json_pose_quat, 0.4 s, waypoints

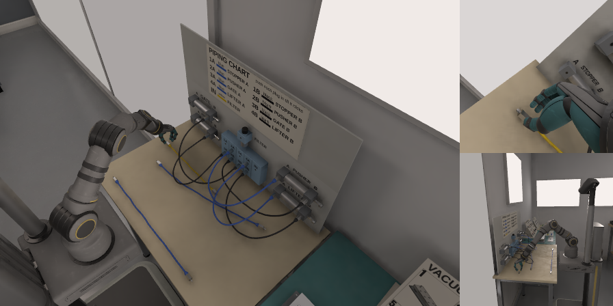R 529 269 33, -5 1 -100, 100 -1 -5, 20, tips 13 23 104, 18 56 105, 4 56 105. Base. Camera 108 -642 1058, 43 50 -75, 76 -65 1
{"arm": {"position": [0.529, 0.269, 0.033], "rotation": [0.021, -0.710, -0.704, 0.012], "gripper": 0.020, "thumb": [0.013, 0.023, 0.104], "index": [0.018, 0.056, 0.105], "middle": [0.004, 0.056, 0.105]}, "base": [0.000, 0.000, 0.000]}

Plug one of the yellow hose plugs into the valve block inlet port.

{"arm": {"position": [0.529, 0.268, 0.010], "thumb": [0.012, 0.022, 0.104], "middle": [0.003, 0.055, 0.106]}}
